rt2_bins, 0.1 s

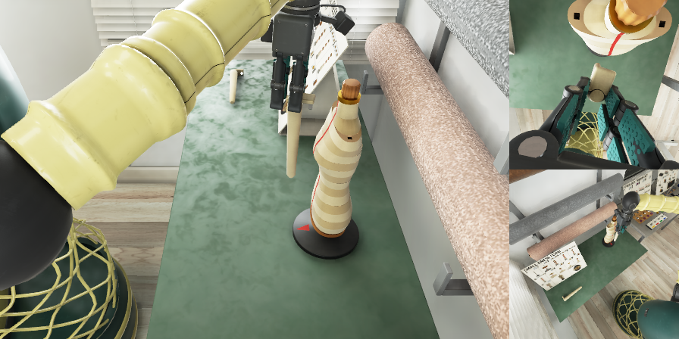R 650 -380 325, -3 2 -100, -56 -83 0, 23. Base. Camera 373 -929 698, 28 70 -66, 93 -36 1

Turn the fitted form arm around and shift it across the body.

0 125 123 128 128 128 144 227 128 128 128
